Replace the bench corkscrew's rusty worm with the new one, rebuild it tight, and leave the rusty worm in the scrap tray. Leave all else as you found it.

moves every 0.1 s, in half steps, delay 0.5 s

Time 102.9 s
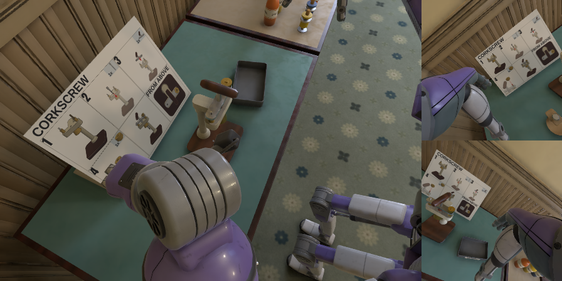C562 R554584372500600500413500550096t515488623i521606624m504606625r487607622e616583403 L473602281500600500587500450096t515512623i521394624m504394625r487393622e505611223

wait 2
Ri501500500r500489501
Ri502500500m501500500r500458494
Rm502500500r502437467
Rr503452448
Ri501500500r502481459
Rr501497481
Rr500499493
Ri500498501r500500495
R491502496500502500500t500503501i500497501m500499500
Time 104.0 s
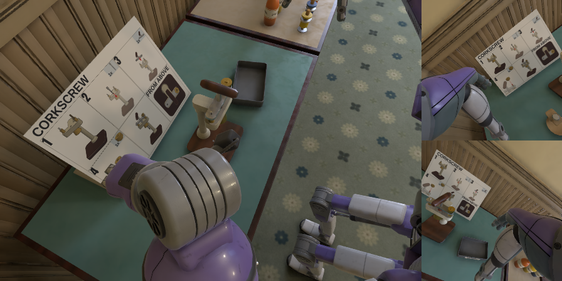C562 R554584372500600500413500550096t515488623i523606624m506606625r489542589e616583403 L473602281500600500587500450096t515512623i521394624m504394625r487393622e505611223

R478508490500504500500t500511503i500492502m500494501r500500497e491488496
R465512485500506500500t500505501i500496500m500495500r500500499e487478493
R455512483500508500500t500503500m500496500e478474488
R449516481500510500500t500502499i500497499m500496499r500500501e472474487
R445518480500510502500t500504500i500496500m501495500e473470485
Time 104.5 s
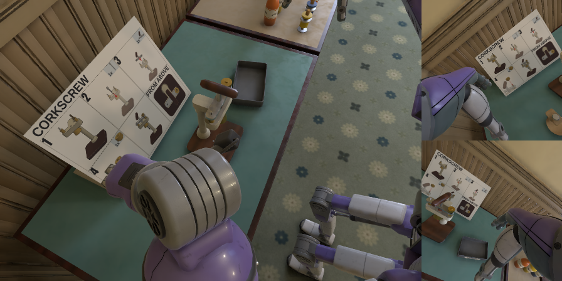C562 R553585372500600500414500550096t515488623i524604625m506606625r490540566e615583403 L473602281500600500587500450096t515512623i521394624m504394625r487393622e505611223

R445518480500510502500t500505500i500494500m501495500e469472482
R446518478500510500500t500505500i500494500m500494500e466472479
R446516478501510502500t500504500i500495500m500495500
R448514479501510502500t500504500i500494500m500495500e458484477
R455516481500510500500t500504500i500494500m500495500
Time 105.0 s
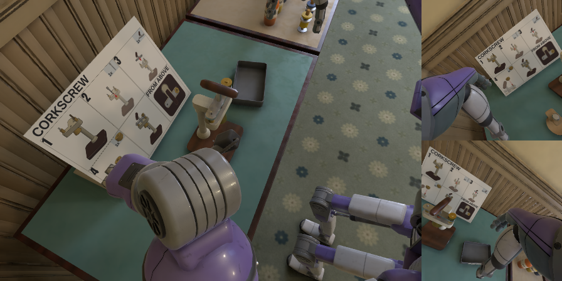C562 R541588367500600500418500557085t515497624i524596625m506598625r490540566e609576400 L473602281500600500587500450096t515512623i521394624m504394625r487393622e505611222

R463512484500508500500t500504500m500495500
R476508490500504502500t500504500m500495500
Rt500503500i500498500m500498500
Rt500515499i500492500m500493499r500501498
Rt500502500i501500500m500499500r500501500
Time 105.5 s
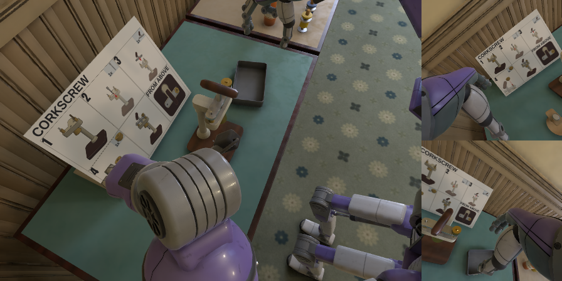C562 R527593362501600500424500565069t515504625i524586625m506589625r490540566e598571394 L473602281500600500587500450096t515512623i521394624m504394625r487393622e505611223

Rt500499500i500501500m500499500r500500501
R493506496500504500500t500496500i500502500
R480514489500510500500
R469522484500518500500t500501500
R461526482500522500500t501515499i499492500m500493499r500500498e460492471
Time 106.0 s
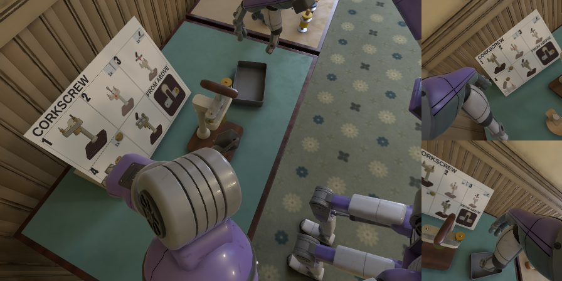C562 R524594361500600500425500566051t515515624i524580625m506582625r490541565e595571393 L473602281500600500587500450096t515512623i521394624m504394625r487393622e505611223

R459528482500524500500t500503500i500497500m500497500r500500499
R459526482500522500500t500504500i500495500m500496500e457488465
R461524482500520500500t499501500i500496500m500496501r500500501
R467518482501518502500i500496500
R479514486502512500500t500504500i500497500m500498500
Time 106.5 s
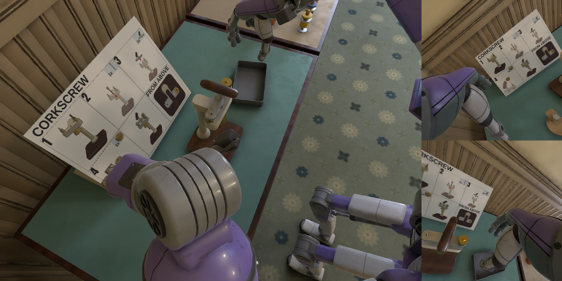C562 R517598358500600500433500575051t515515624i523580625m506581625r490540566e588570388 L473602281500600500587500450096t515512623i521394624m504394625r487393622e505611223

Rt501515497i500493499m500493498r500500498
Rt500500501i501500500m500498500r501500500
R501498502500500502500t500496501r500500501
Ri500503501m500502501r500500501
R500500500t500497500
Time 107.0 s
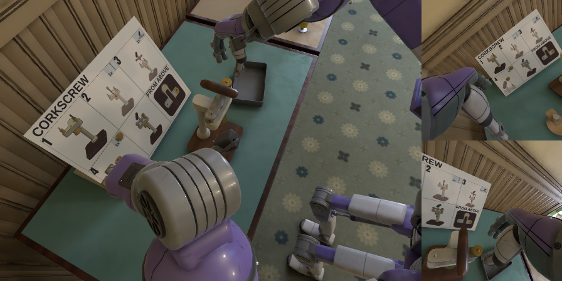C562 R508604353500600500448500585039t515520624i523573625m506575625r490540566e578569380 L473602281500600500587500450096t515512623i521394624m504394625r487393622e505611223

hold
hold
hold
hold
hold
R500506500
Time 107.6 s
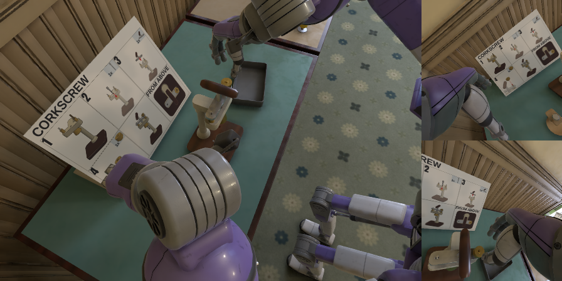C562 R508604353500600500448500585038t515520624i524573626m506573625r490540566e578569380 L473602281500600500587500450096t515512623i521394624m504394625r487393622e505611223

R500514498
R500522498e501500502
R500526500e504496501
R500528500e504494499
R500528500
R500524500
R500526498
R500524498
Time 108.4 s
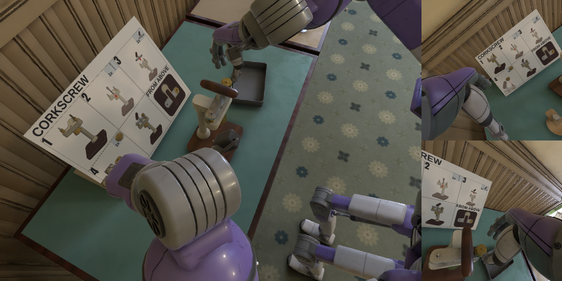C562 R508608353500600500448499585038t515520624i524573626m506573625r490540566e578569381 L473602281500600500587500450096t515512623i521394624m504394625r487393622e505611222

R498518500
R500510500
R500504500
hold
hold
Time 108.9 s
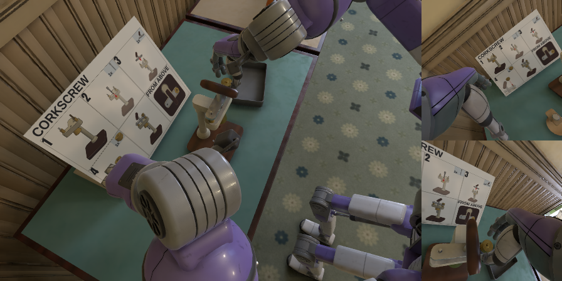C562 R508616353500600500448500585038t515520624i524573626m506573625r490540566e578571381 L473602281500600500587500450096t515512623i521394624m504394625r487393622e505611223

Rt500504500i500495500m500497500
Rt500506500i500493500m500495500
Ri500493500m500495500
Rt500505500i500493500m500495500
Rt500504500i500493500m500495500
Rt500502500m500495500
Rt500499500i500498499m500495500
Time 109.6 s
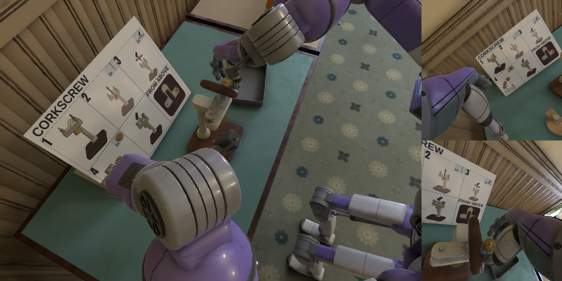C562 R508617353500600500448500585033t515522625i524570626m506571625r490540566e578572382 L473602281500600500587500450096t515512623i521394624m504394625r487393622e505611223

Rt500502499i499495498m500499499
Rt501518495i498488496m500493497r500500498
Rt503533487i497481493m499487493r500500497
Rt505542480i496476490m499481490r500500497
R500500500500498500500t505538483i496477491m499484492r500500497
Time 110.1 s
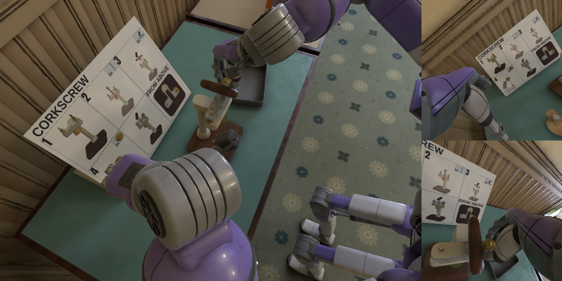C562 R508617353500600500448500585022t515526625i524563626m506563626r490540566e578572382 L473602281500600500587500450096t515512623i521394624m504394625r487393622e505611223

R500498500500486500500t504530488i496482493m499487494r500500497
R500498498500472500500i495484494r500500497
R502500499500462500500t506532486i494482493m499486493r500500497
R502500499500454500500t507535485i495480492m499485493r500501497
R502500499498448500500t507538483i495477491m499482492
R500500500498446500500t507539481i495476490m499481491r500501498
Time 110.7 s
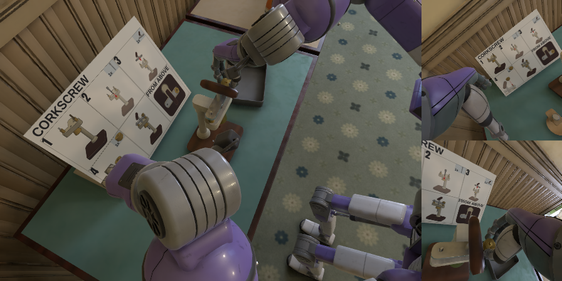C562 R508617353500600500446499584017t513529624i527560626m507562625r490540562e579572382 L473602281500600500587500450096t515512623i521394624m504394625r487393622e505611223

R500500500500448498500r500501498
R502500500500450498500i500474489m500482491e529512524
R502500500498456500500t502539481i504473489m501484492r499501499
R500498498498466501500t499539481i503472488
R499498496500480500500t499539481i497473488m501487493r500501500
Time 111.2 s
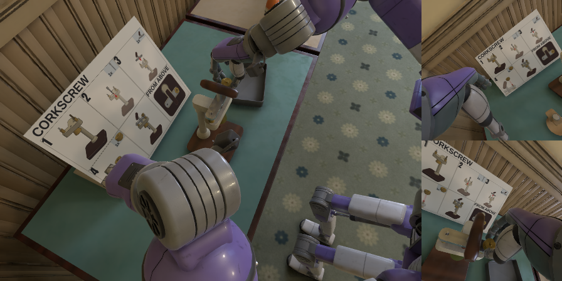C562 R508617353500600500417500556018t515530624i522563626m506562625r490541558e586575390 L473602281500600500587500450096t515512623i521394624m504394625r487393622e505611223

R499500496500494500500i492477490m501485492
hold
Rt510535484i493480491m500484492
Rt508525491i497485494m500488495
Rt503509498i500494499m500496499
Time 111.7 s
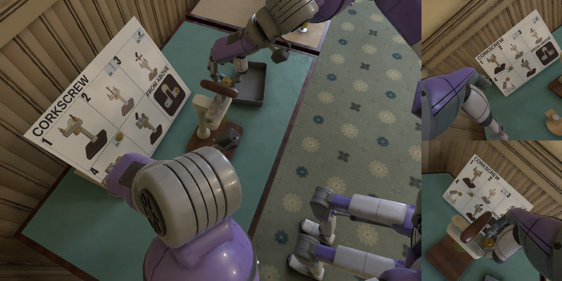C562 R508617353500600500402500521016t514530624i528561626m504560624r489543556e592578394 L473602282500600500587500450096t515512623i521394624m504394625r487393622e505611222

Rt499500500i501500500m500501500
Rt498499500
R500500500t499499499i500501499m500502500
Rt499499499i500502499m500502500
Rt501496500i500506500m500506500r500499502
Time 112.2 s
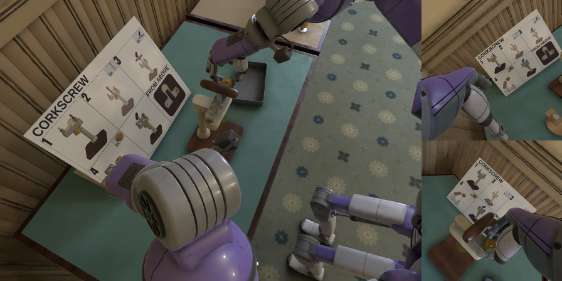C562 R508617353499600500402499519017t511530624i524562626m505562625r490543556e592579394 L473602281500600500587500450096t515512623i521394624m504394625r487393622e505611222

Rt503493500i499510499m500508500r500499505
Rt504495501i499507500m501505500r500497506
Rt504498501i499502500r500498506
R500500500500504500500r500499505
R500500500500532500500
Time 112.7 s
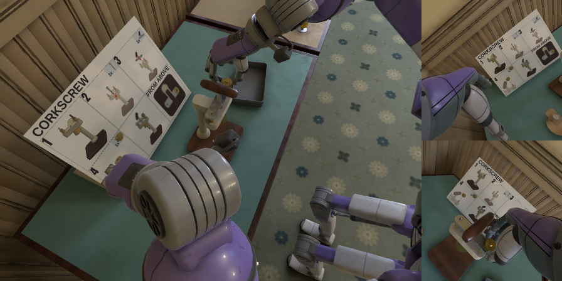C562 R508617353500600500402500520023t509527623i525565626m505566625r490543556e592579394 L473602281500600500587500450096t515512623i521394624m504394625r487393622e505611222

R500500498500564500500t501501500r500500502
R500500498500580500500
R498500500500580500500e452470453
R498498501500580500500
R500498500502576500500
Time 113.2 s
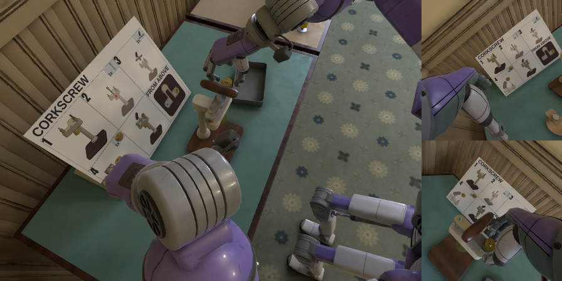C562 R508617353500600500403500524035t514522625i524572626m506572625r490540565e591578393 L473602281500600500587500450096t515512623i521394624m504394625r487393622e505611222

R500498500502546499500
R500500500500516498500
hold
hold
Rt500503500i500496500m500498500
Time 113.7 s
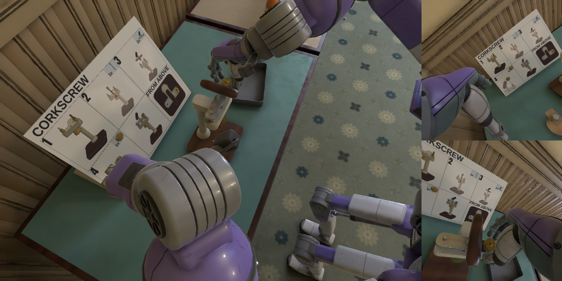C562 R508617353499600499443500582034t515522624i524571626m506572625r490540566e578571381 L473602281500600500587500450096t515512623i521394624m504394625r487393622e505611223

R500502500t500505500i500494500m500495500
Rt500505500i500494500
Rt500505500i500494500m500495500
Rt500505500i500494500m500495500
Rt500499500i500498500m500495500
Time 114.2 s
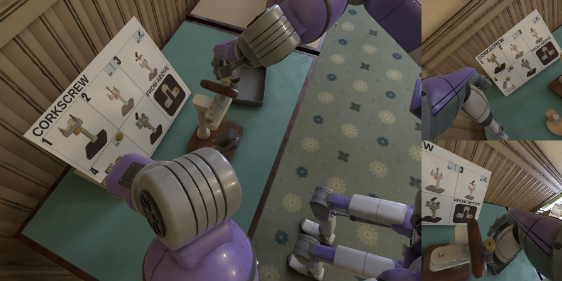C562 R508617353500600500455500589034t515522624i524571626m506572625r490540566e576571380 L473602281500600500587500450096t515512623i521394624m504394625r487393622e505611223

R500500500500494500500m500495500
R502502500500464500500t501509498i499493498m500498499
R502500499500432500500t501518495i499490497m500495497r500500497
R502500499500418500500t501518495i498489497m500494497
R500500500500416500500t501518494i498488496m500492496r500500497
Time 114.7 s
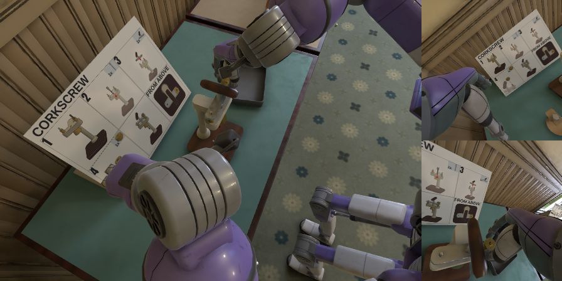C562 R508617353500600500455500589021t515528625i524564626m506564625r490540566e576571380 L473602281500600500587500450096t515512623i521394624m504394625r487393622e505611223

R500498500500416500500t501520494i497487496m499491496r500500497
R500498500498422501500t501516495i498490496m499493497r500500498
R500498500498450501500t500505499i499497499m500498499r500500501e530514522
R500498500500482502500t500499500i500501500m501501500
Rt500499500i500501500m501502500
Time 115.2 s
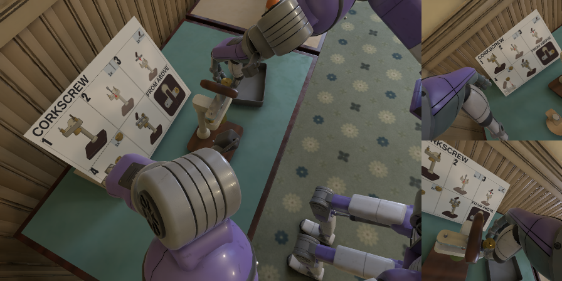C562 R508617353500600500418500557019t515529624i524563626m506563625r490540563e587575390 L473602281500600500587500450096t515512623i521394624m504394625r487393622e505611223

Rt500498500i500502500m500502500
Rt500498500i500502500m500502500
Rt500495500i500506500m500506500r500500501
Rt500495500i500507500r500500502
Rt500497500i500504500r500500502
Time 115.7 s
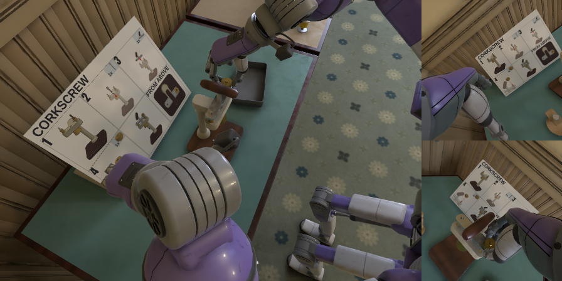C562 R508617353499600500401499514022t515528625i524564626m506565625r490540563e593579395 L473602281500600500587500450096t515512623i521394624m504394625r487393622e505611223

Rr500500502
R500500500500506498500i500500499
R500500500500536498500
R500500500500568500500
R500500500500584500500
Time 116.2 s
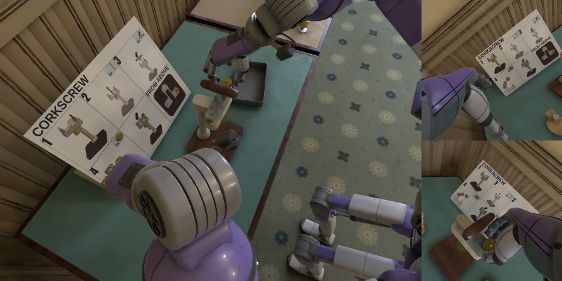C562 R508617353499600500401499514034t515522624i524572626m506571625r490540565e593579395 L473602281500600500587500450096t515512623i521394624m504394625r487393622e505611223

R500500500500588500500
R498500500502588500500
R499500498502582500500
R500498498502552500500
hold
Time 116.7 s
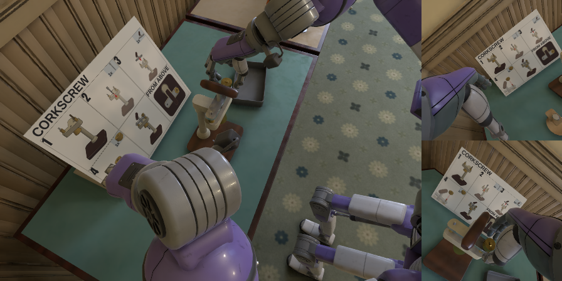C562 R508617353500600500415501553035t515522624i524572625m506572625r490540566e587575390 L473602281500600500587500450096t515512623i521394624m504394625r487393622e505611223

hold
Rt500503500i500498500m500498500
Rt500505500i500496500m500496500
Rt500505500m500496500
Rt500505500i500496500m500496500
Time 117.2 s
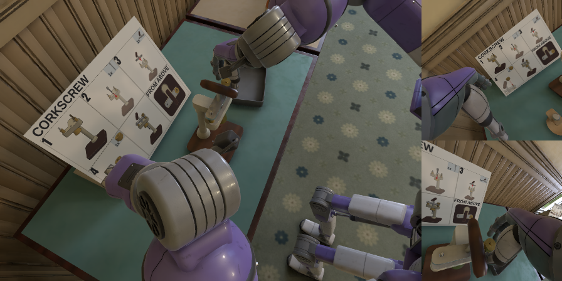C562 R508616353499600500457500590035t515522624i524572625m506572625r490540566e576571380 L473602281500600500587500450096t515512623i521394624m504394625r487393622e505611223

Rt500504500i500496500m500496500
Rt500499500i500496500m500496500
R500502500500502500500i500496500m500495500
Rt500505499i499499500m500499500
Rt501514497i499496499m500496498r500500498
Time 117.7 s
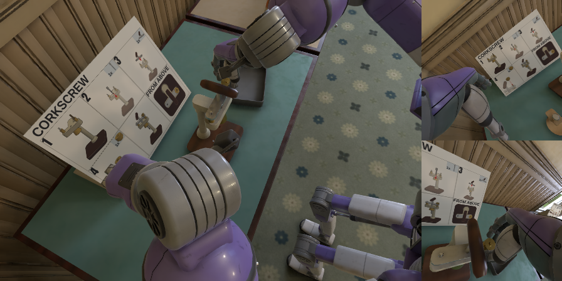C562 R508617353500600500456500590025t515527625i524567625m506567625r490540566e576571380 L473602281500600500587500450096t515512623i521394624m504394625r487393622e505611223

Rt502521494i498492497m499492496r500500497
R500500500500494500500t502521493i498490497m499490496r500500497
R500500500500464500500t501521493i498489497m499490496r500500497
R500500502500430500500m500490496r500500497
R500500502498416500500r500500497e555514551
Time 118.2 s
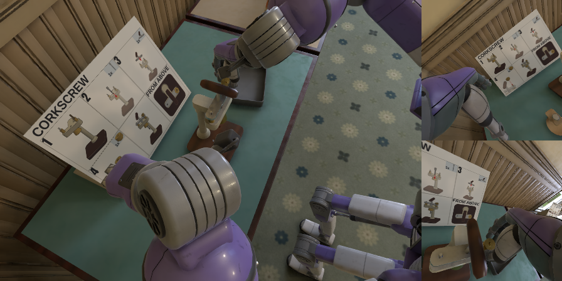C562 R508617353500600500457500590021t515529624i524565625m507564625r490540565e576571380 L473602281500600500587500450096t515512623i521394624m504394625r487393622e505611223

R500500502498412500500r500501497
R500500500500412500500
R500500500500420500500t501516495i499492497m500493497
R500500500500450500500t500505499i500497499m500497499r500499501
Rt500499500i500501500m500501500
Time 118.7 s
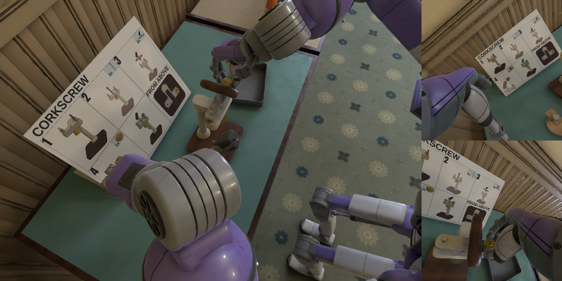C562 R508617353500600500424500565019t515530624i523564625m506563625r490540560e584573387 L473602281500600500587500450096t515512623i521394624m504394625r487393622e505611223

Rt500499500i500501500
Rt500499500i500502500m500502500
Rt500498500i500502500m500502500
Rt500494500i500505500m500506500r500500501
Rt500495500r500500504
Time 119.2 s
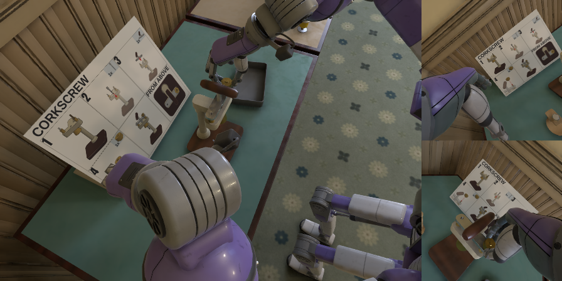C562 R508617353500600501401500514021t515528625i524565625m506564625r490540559e592579394 L473602281500600500587500450096t515512623i521394624m504394625r487393622e505611223

Rr500500505
Rr500500504
R500500502500506500500r500500503
R500500500500536500500
R502500500500568500500
R500500498500582500500e458466461
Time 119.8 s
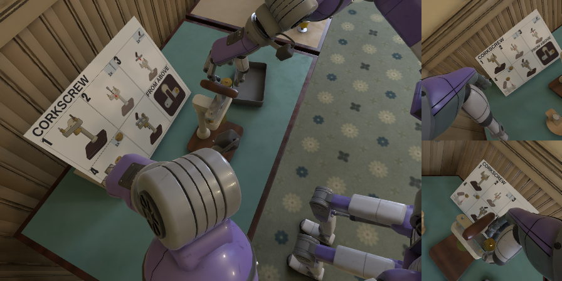C562 R508617353500600501401500515033t515522625i524571625m506571625r490540563e592579394 L473602281500600500587500450096t515512623i521394624m504394625r487393622e505611223

R500500498500586500500
R498500500502588500500
R498500501502582500500
R500500500502552500500
hold
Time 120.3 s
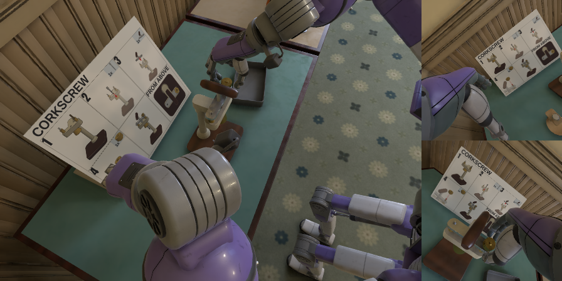C562 R508617353500600500416501554034t515522625i524571625m506571625r490540566e586575389 L473602281500600500587500450096t515512623i521394624m504394625r487393622e505611223

hold
R500500500500500500500t500504500i500498500m501498500
Rt500506500i500496500m501496500
Ri500496500m500496500
Rt500505500i500496500m500495500
